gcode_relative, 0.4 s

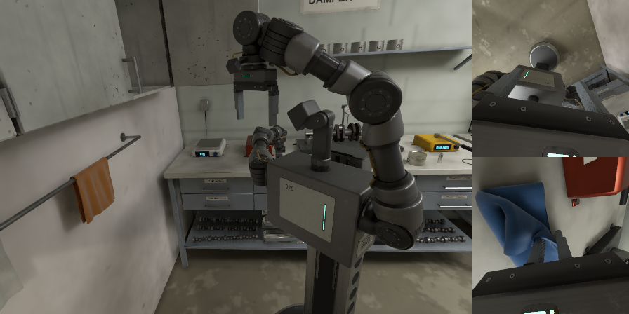R -547 -697 937, -44 -39 -81, -59 -55 59, 22. L 314 -41 1469, 0 0 -100, 0 -100 0, 110. Camera 764 424 1611, -59 -73 -36, -76 64 -6

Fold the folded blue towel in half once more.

T1 G91 G1 X-10.9 Y-9.8 Z3.8 A-0.8 B0.7 C0.0 S22.1
